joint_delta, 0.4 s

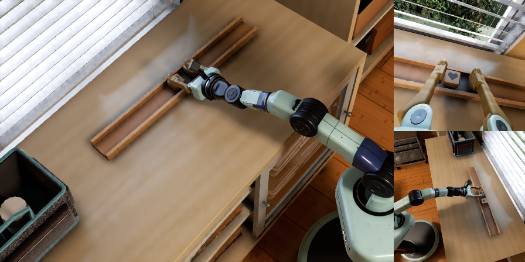R joints 38 62 54 -118 11 -58, 520 -399 78, 63 -69 -36, -74 -67 0, 51. Torso joints 449. Camera 478 710 1510, 1 -54 -84, -100 7 -5

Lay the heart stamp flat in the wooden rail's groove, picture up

R517359689290520709538
